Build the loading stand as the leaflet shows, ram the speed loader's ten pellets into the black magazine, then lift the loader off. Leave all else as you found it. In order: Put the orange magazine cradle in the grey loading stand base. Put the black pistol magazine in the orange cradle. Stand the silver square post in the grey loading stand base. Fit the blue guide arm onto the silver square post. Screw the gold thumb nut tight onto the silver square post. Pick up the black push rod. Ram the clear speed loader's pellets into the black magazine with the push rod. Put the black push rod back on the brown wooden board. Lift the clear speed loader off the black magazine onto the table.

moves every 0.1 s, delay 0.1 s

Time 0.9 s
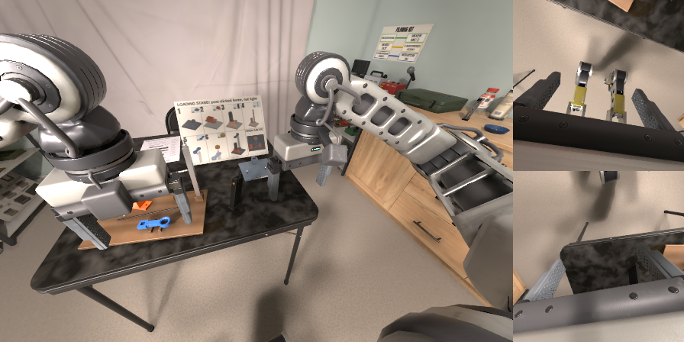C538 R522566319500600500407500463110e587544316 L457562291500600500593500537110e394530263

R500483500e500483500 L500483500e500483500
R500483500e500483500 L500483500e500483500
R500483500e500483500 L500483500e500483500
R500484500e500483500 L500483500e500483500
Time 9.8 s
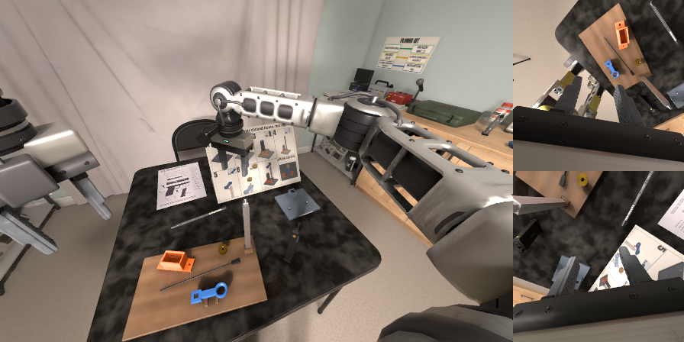C538 R481583355500600500413501549061e548531326 L440551284500600500555500583050e383512242

R465528493500523500500
R465528488500523501500
R466528483501524501500
R467528478501524500500
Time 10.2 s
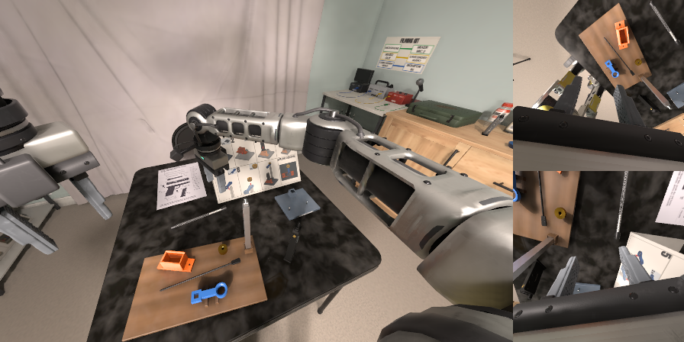C538 R465595351500600500435500576061e533537324 L440551284500600500555500583050e383512242

R467529472500525500500e474521488
R467530467500526501500e476522487
R469530461500526501500e476518487
R470529456500525500500
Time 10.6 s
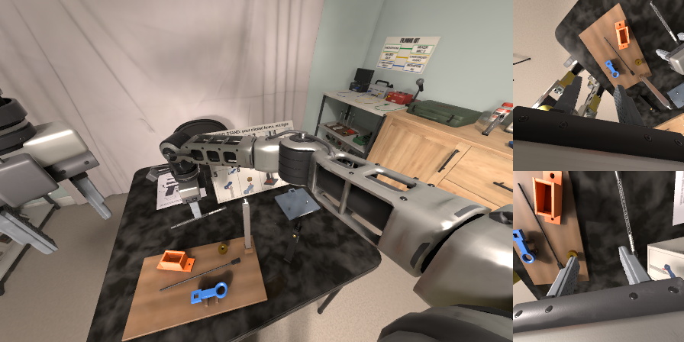C538 R451608338500600500469500595061e521545319 L440551284500600500555500583050e383512242

R472529452500522500500
R476528452501520500500
R483523460501515500500
R489518472500510501500
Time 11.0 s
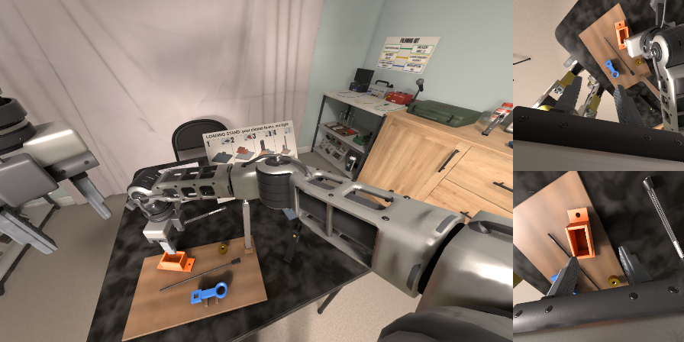C538 R440621317501600500501500600061e511553312 L440551284500600500555500583050e383512242

R494510486
R498503495
R500500500500500500500
hold
R500502500
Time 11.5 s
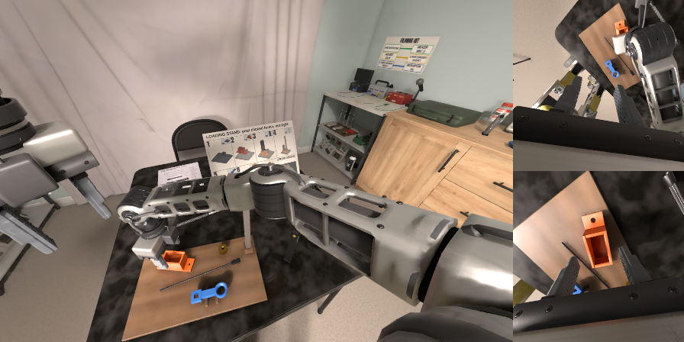C538 R437624312500600500508500600061e508556309 L440551284500600500555500583050e383512242

R499513500
R499525501
R499528501
R500523500
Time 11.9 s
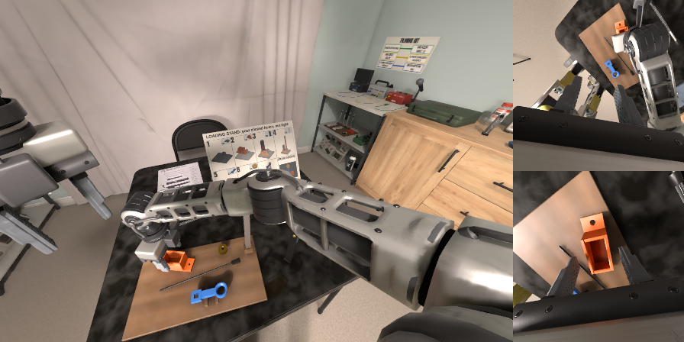C538 R437630312500600500508500600061e507558307 L440551284500600500555500583050e383512242

R500513499500500500500
hold
hold
R500500500500500500460
